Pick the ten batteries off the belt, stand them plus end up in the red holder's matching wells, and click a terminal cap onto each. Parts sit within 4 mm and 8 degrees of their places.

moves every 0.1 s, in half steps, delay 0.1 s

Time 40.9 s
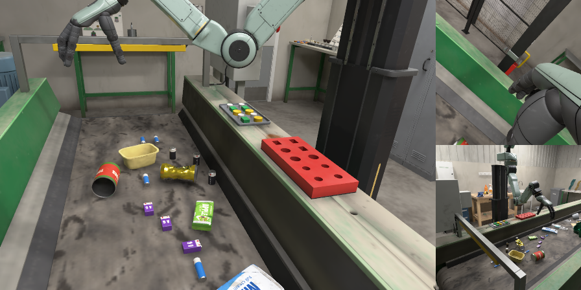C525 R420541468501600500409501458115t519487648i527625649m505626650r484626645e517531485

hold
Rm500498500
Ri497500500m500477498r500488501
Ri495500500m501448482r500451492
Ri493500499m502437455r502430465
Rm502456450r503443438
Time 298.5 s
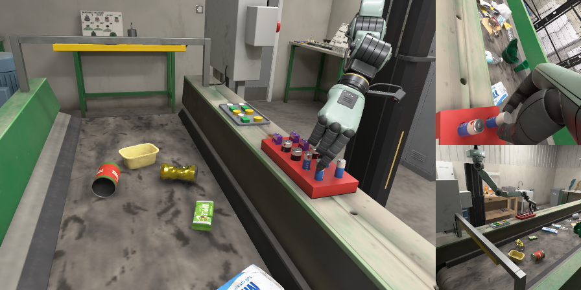C525 R563580407474596508457496410006t517539648i522574650m508554576r487552567e619519511

Rt503516495i502484494
Rt504519494i503481493
Rt504522493i504479492
Rt504524492i504477492
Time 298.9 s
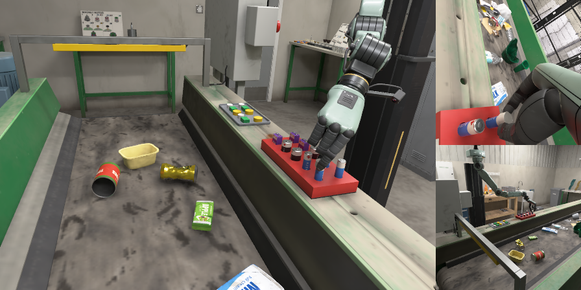C525 R562580407474596508457496410006t517539648i521573649m508554576r487552567e619519511

R502506501t505527490i504475490
R502508501
R500510500
R500510500
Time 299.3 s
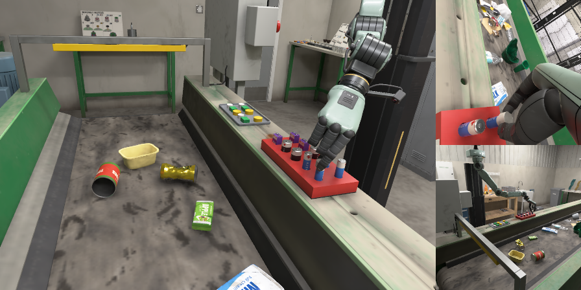C525 R563580407473596508457496410005t517540648i521573649m508554576r487552567e619519511

R501512503
R501514503
hold
hold
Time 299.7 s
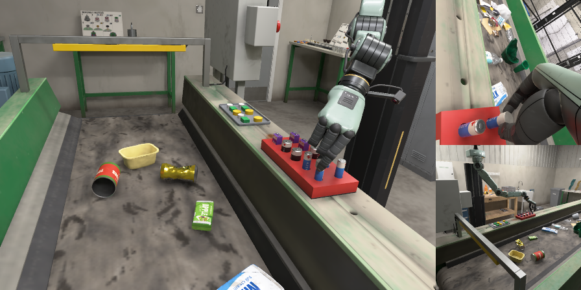C525 R563580406473596508457495410005t516540648i521573649m508554576r487552567e619519511

R499510502
R498504503
R499502502
R499498502t505520494i503480493
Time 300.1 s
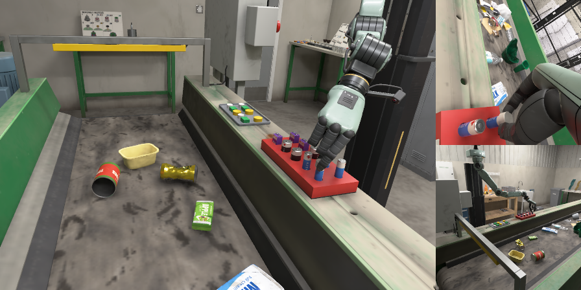C525 R563580407474596508457496410005t517540648i521573649m508554576r487552567e619519511

R499498502t501507498i501493498
Rt499500500i500501500
Rt499500500
Rt500500499
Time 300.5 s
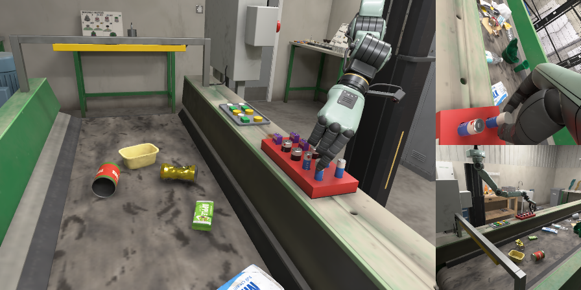C525 R562580407474596508457496410009t516537648i521576650m508554576r487552567e619519511

Rt500500499i500500499
Rt500498500i499502500
Rt501493500i499506500m500499503r500498503
Rt503493500i499507500m500500505r500497507
Rt502496500i499504500m500497507r500497508
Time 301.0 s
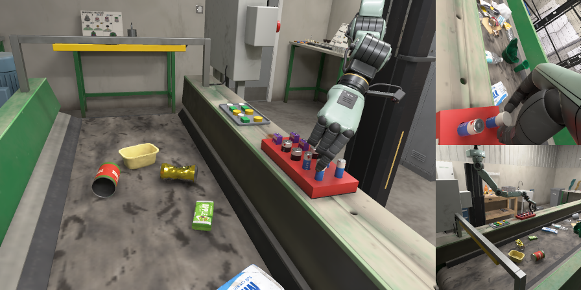C525 R562580407474596508457496410017t517531648i520581649m508553579r487550571e619519511

Rt502499500i500500501m500499508r500498507
R500496500m500501505r500499505
R500490500m500502504
R500482500m500500503r500500502
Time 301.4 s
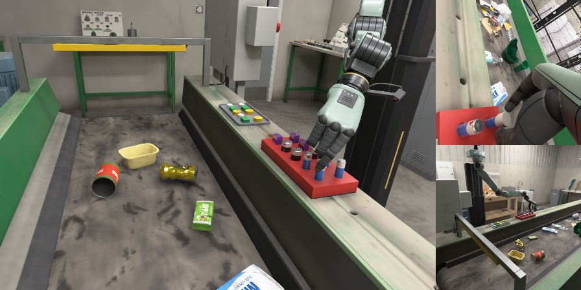C525 R562579407474596508457496410018t519530648i520582651m508553586r487548578e619519511

R500478500m500500503
R500476500m500500502
R500476500
R501486503
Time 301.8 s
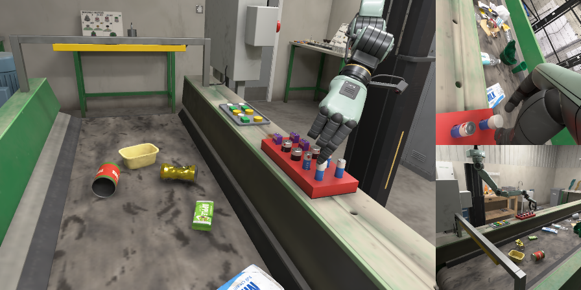C525 R562573407474596508457496410017t519530648i520582651m508552589r487548579e619520511

hold
R500500500
hold
hold
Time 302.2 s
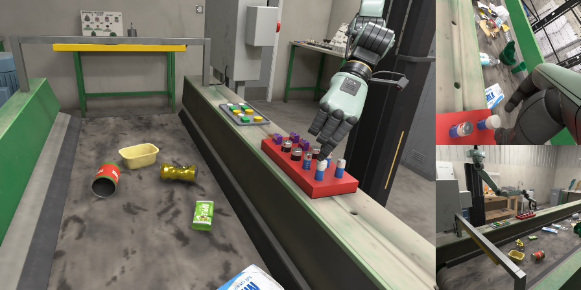C525 R562573407474596508457496410017t519530648i520582651m508552589r487548579e619520511

hold
R495496509
R489492516
R479486529500502500500
R471480543498504499500
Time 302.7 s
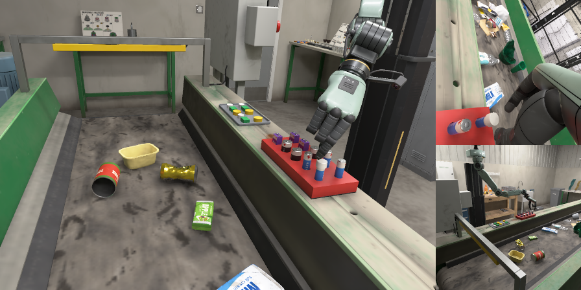C525 R561571409474596508457496410017t519530648i520582651m508552589r487548579e618521514

R468484558499504497500
R464486569
R464492576501502498500
R467496580501504498500
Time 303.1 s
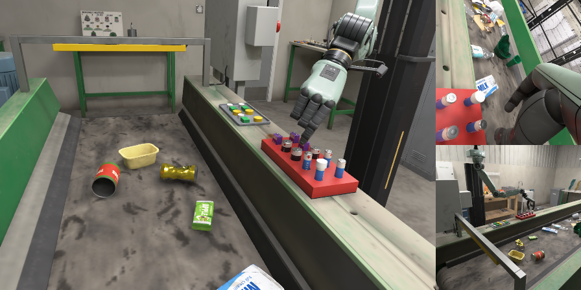C525 R553568423475596508455496411017t519530648i520582651m508552589r487548579e617527524

R469500581503504499500
R469504581503504499500
R470508579501504498500
R471512580502504497500
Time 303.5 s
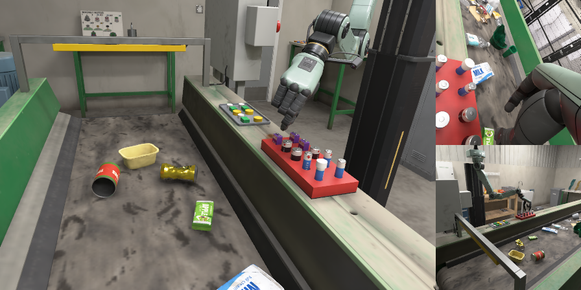C525 R546568441476597509452496412017t519530648i520582651m508552589r487548579e618532535

R473512581
R476510580501504498500
R477512581
R479514582502504501500
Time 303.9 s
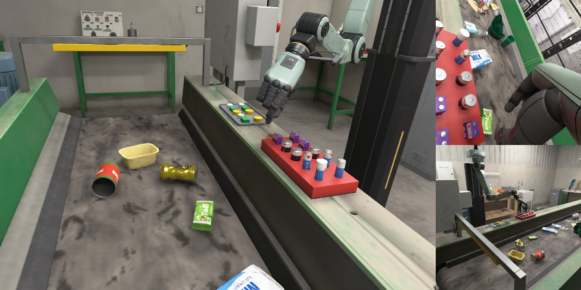C525 R540571459478597510450497414017t519530648i520582651m508552589r487548579e620536546

R480514585502506501500
R479512587501506498500
R480512585501506498500
R481514583502506501500
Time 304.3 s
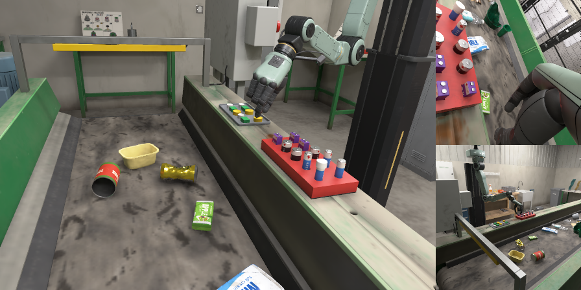C525 R535574481479597511446498416017t519530648i520582651m508552589r487548579e625538555

R482514582502506501500
R485514581502508501500
R484514583502508501500
R485516583502508501500
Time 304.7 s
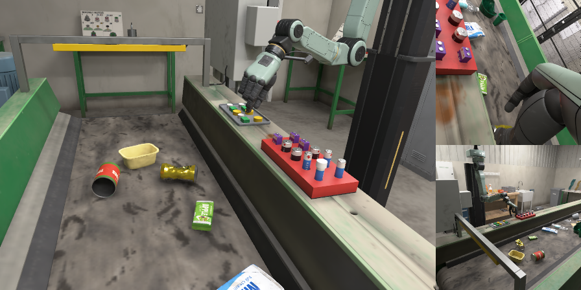C525 R532577499479597512442498419017t519530648i520582651m508552589r487548579e630540562

R485516583502508501500
R486520582502508501500
R488522571501508503500
R492526560502508501500
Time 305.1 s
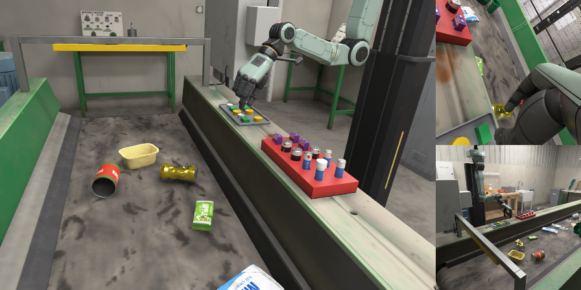C525 R529581515479597513438497422017t519530648i520582651m508552589r487548579e635540566

R495528541502506501500
R497528526
R498520515502502501500
R499510506
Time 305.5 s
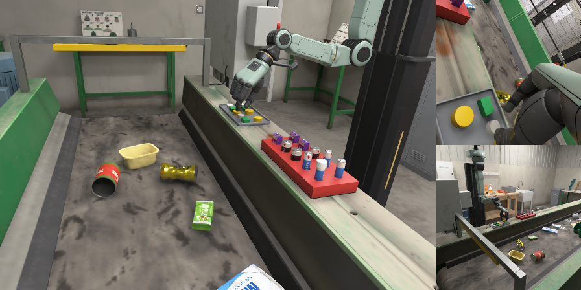C525 R528587524479597514435497424017t519530648i520582651m508552589r487548579e638540567

R501504503
hold
R500500500
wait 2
R497506501
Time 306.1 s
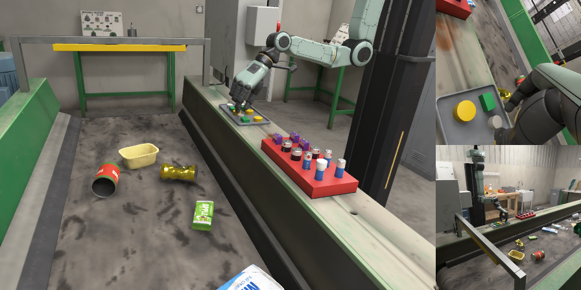C525 R528587524479597515435497424017t519530648i520582651m508552589r487548579e638540568

R496512503
R497516501
R497516501502500501500
R500516500
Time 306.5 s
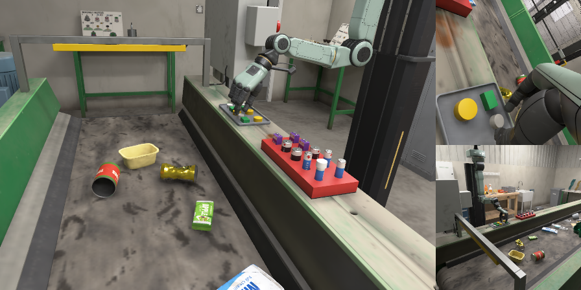C525 R527591525479597515435498424017t519530648i520582651m508552589r487548579e638540567

R500512500500500500500
R500508500
R500506500
R500504500
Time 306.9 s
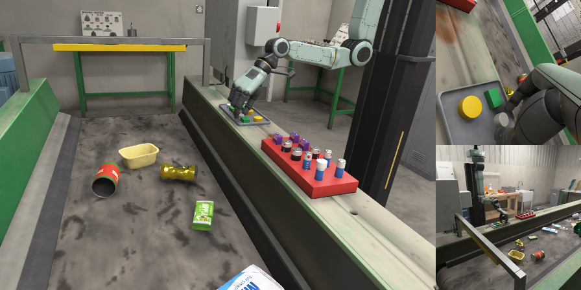C525 R527593525479597515435498424017t519530648i520582650m508552589r487548579e638540567

R500502500
R500502500t500500501i500496500
Rt500503501i500493500
Rt501504501i501493500
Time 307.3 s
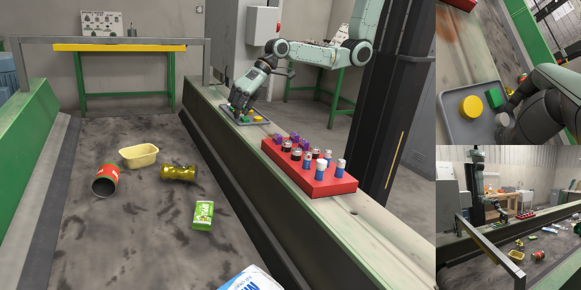C525 R527593525479597515435498424015t519531649i520578651m508552589r487548579e638540567

Rt500505500i501493500
Rt501507500i501493500
Rt500504500i500495500
Rt501508498i501492497m500500499r500500499
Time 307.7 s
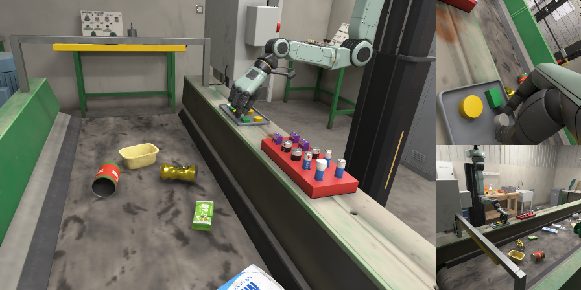C525 R527593525479597515435498424010t519533650i521573651m508552589r487548579e637540567

Rt502515496i502486495m500500496r500500497
Rt503521494i503482493r500500496
Rt503520494m500500496r500500496
Rt503521494i503481493m500500496r500500497
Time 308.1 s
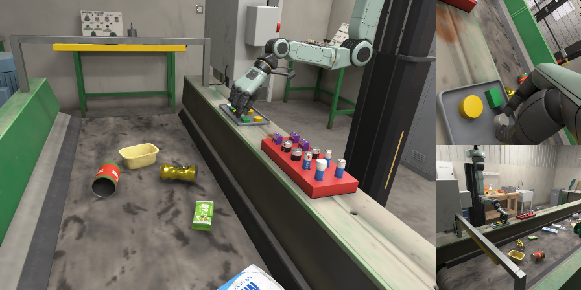C525 R527593525479597515435498424008t518535649i521571650m508552585r487548575e637540567

Rm500500496r500500497
Rm500500496r500501497
hold
R500498500m500500496r500501497
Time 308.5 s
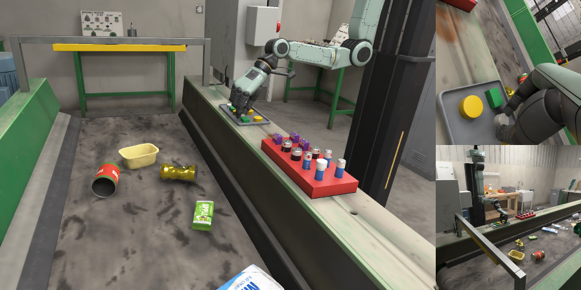C525 R527593525479597515435498424008t518535649i521571650m508553580r487549572e638540567

R500494500
R500486500t503518495i502484495m500501497r500501497
R501478498t503512497i502490497m500501498
R501472489t503510498i502491498r500501498
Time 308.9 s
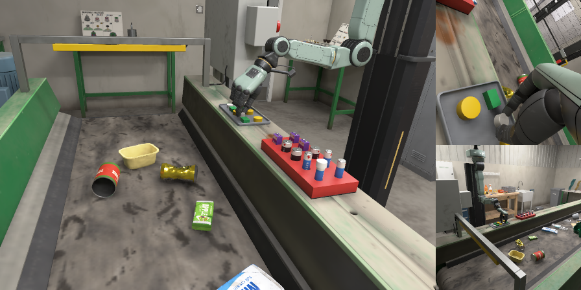C525 R527589524479596515435497424009t519535649i521572651m508554576r487550568e638540567

R503470479498498499500r500502499
R507470463498496499500t501510498i501490497
R511472447498494499500
R515472435497494496500
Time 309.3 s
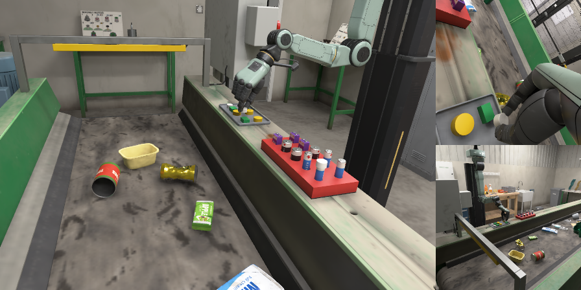C525 R529584516479597514437497423009t519534649i521571651m508554576r487552567e636540566

R519470428497494496500
R520472427497494498500t502512497i502490497
R522476423497494498500
R522480420497494496500t502514496i502488496
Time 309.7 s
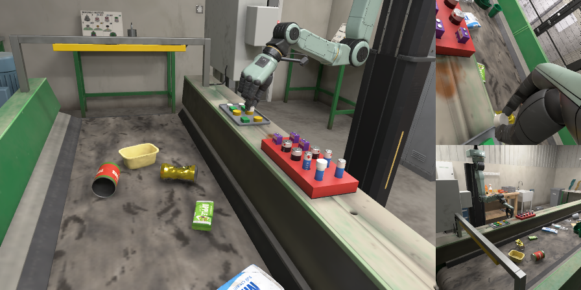C525 R534577497480597511441497420009t520535649i522572651m508554576r487552567e632540563

R520480419496494495500t501511497i501489496
R522480420t501513497i501487496
R525480422497496498500t501515496i502486495
R528482422497494496500t501513497i502488496
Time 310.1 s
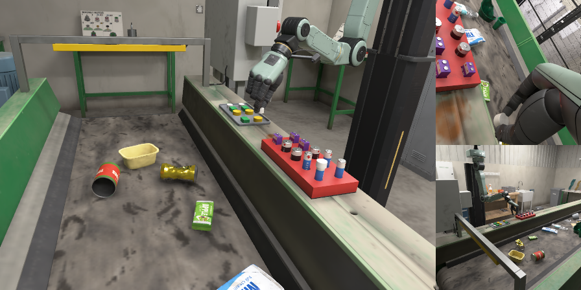C525 R539573482482598509443497418009t519535649i521572650m508554576r487552567e627539557

R528480422497496496500t502511498i502489497
R529482420497496498500t501510498i501491498
R529484420497496498500
R530486421497498498500i501490497
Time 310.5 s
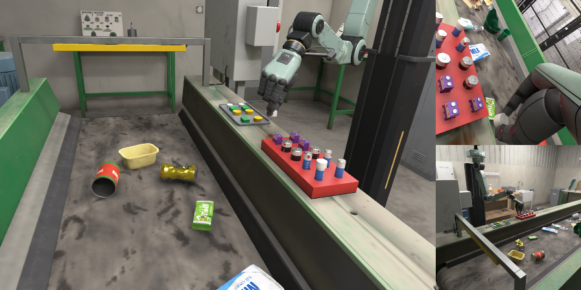C525 R545569463483598507446497416009t519535649i521572651m508554576r487552567e623537549

R533486420497498498500t501511497i502489496
R535488421t502510498i502490497
R533490425498498499500t502512497i502488496
R535490425497498498500t501510497i501490497
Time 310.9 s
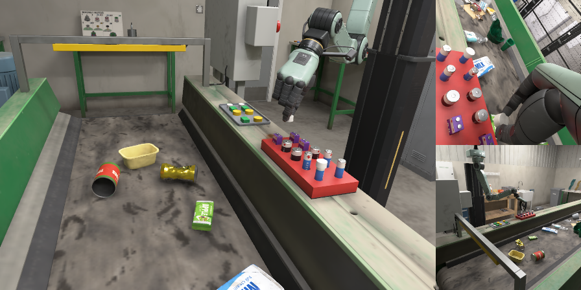C525 R553567446484599506446496416009t519535649i522572651m508554576r487552567e621534539

R536490426497498498500t501512497i501488497
R539494426t501510497i502490497
R540496424t501510498
R544500426499498497500t501512497i502488496
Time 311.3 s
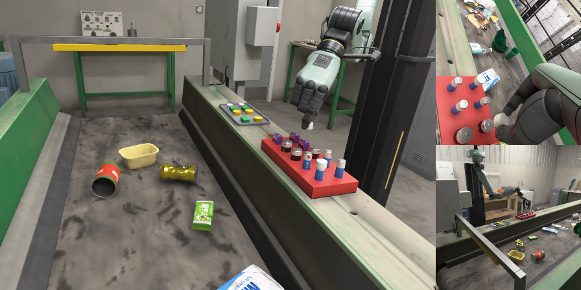C525 R563565427485599505447496415009t519534649i522571651m508554576r487552567e621530528

R543506430t502514497i502487496
R540514437t502516496i502485495
R536518447t502518495i502484494
R530522462498500499500t502519495i503482494
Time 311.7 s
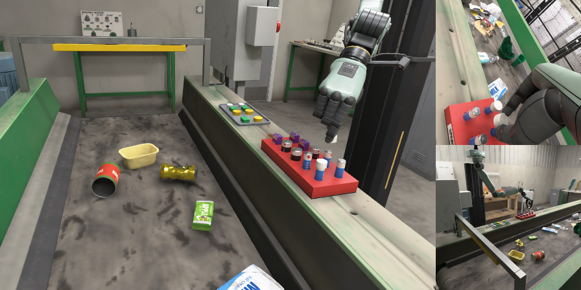C525 R571568415486599505448497415008t519535649i521571650m508554576r487552567e622525519

R521526475t502520494i503481493
R512526486
R505522496t502517495i502484494
R500514500t502518495i503483494
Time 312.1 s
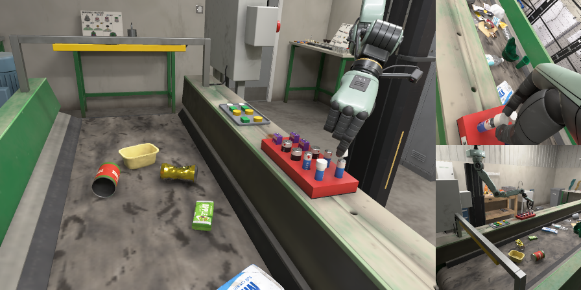C525 R574574411487599505447497415008t519535649i521571650m508554576r487552567e623524517

R500508500
R500504500
hold
hold
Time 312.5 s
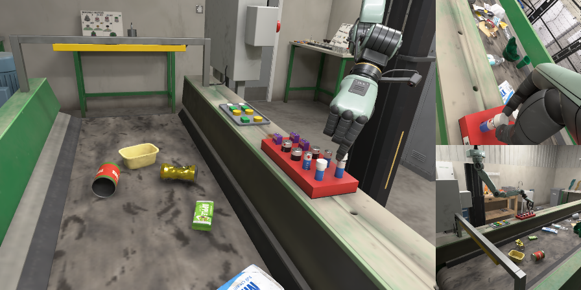C525 R574575411487599504448497415008t519535649i521571650m508554576r487552567e623524517

hold
R499500502500498500500
R501502503
R502504501
R502504501
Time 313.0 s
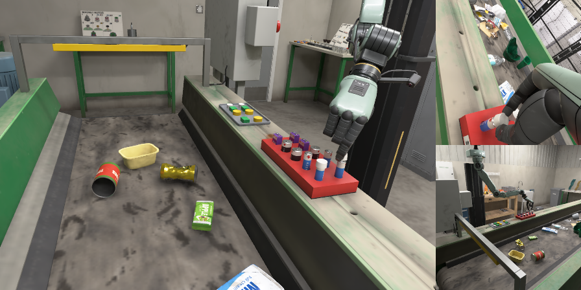C525 R574576411487599504448497414008t519535649i521571650m508554576r487552567e623525517

R500504500
R500504500
R501502498
hold
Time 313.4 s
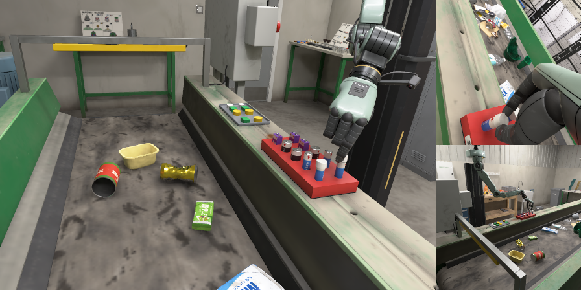C525 R574576411487599504448497414008t519535649i521571650m508554576r487552567e623525517

R503502499502500501500
R503502499503500504500
R503502499503500506500
R503502499505500507500
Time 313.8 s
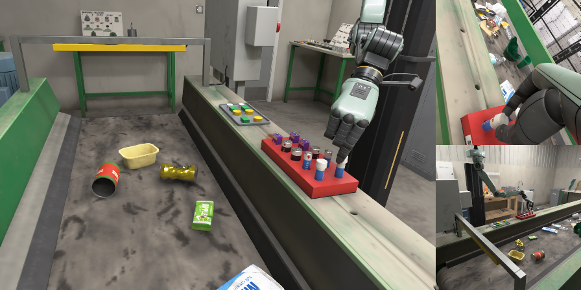C525 R574577411484599506448497414008t519535649i521571650m508554576r487552567e624524517

R503504499505500507500
R503504499503500506500
R500502500502500505500
hold
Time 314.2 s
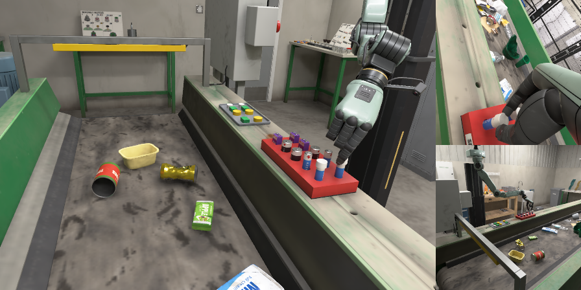C525 R575577411479597509448497414008t519535649i521571650m508554576r487552567e625524516

hold
R503502499502500501500t503521494i503480493
R503504499t503524492i504477491
R501504498502500501500t503525492i504476491
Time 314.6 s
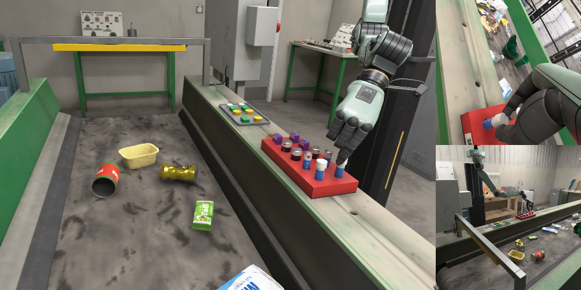C525 R575578410478597510448497414008t519535649i521571650m508554576r487552567e625524515

R500504500
R500506500
R499508502
R500508500t504527491i505474489
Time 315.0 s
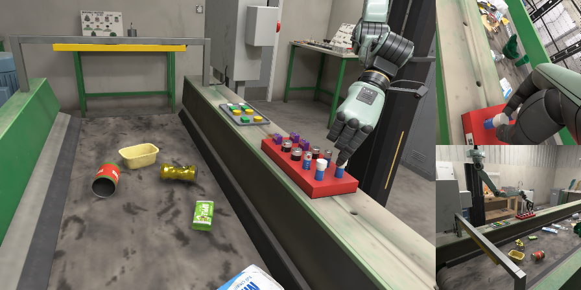C525 R575578410478597510449497414008t519536649i521571651m508554576r487552567e625524515

R500510500
hold
Ri500474489
Rt508525492
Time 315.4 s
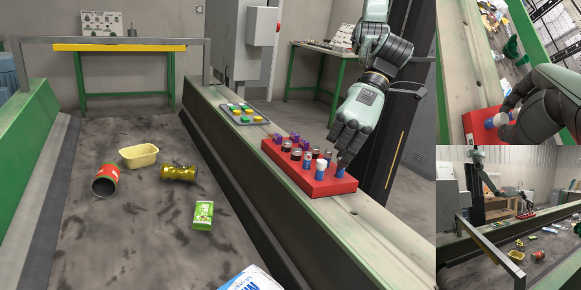C525 R575579410478597510448497414006t515537648i526570650m508554576r487552567e625524515

hold
Rt511526492
hold
hold
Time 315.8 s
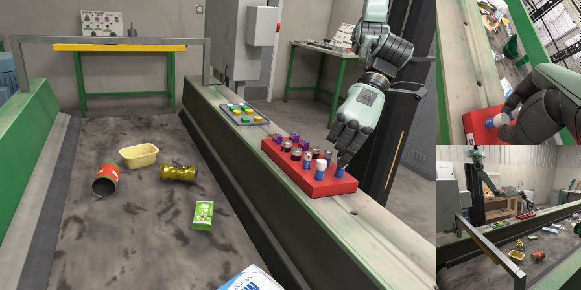C525 R575579410478597510449497414006t516536648i525570650m508554576r487552567e625524515

hold
Rt511526491
R499504502
R499502502
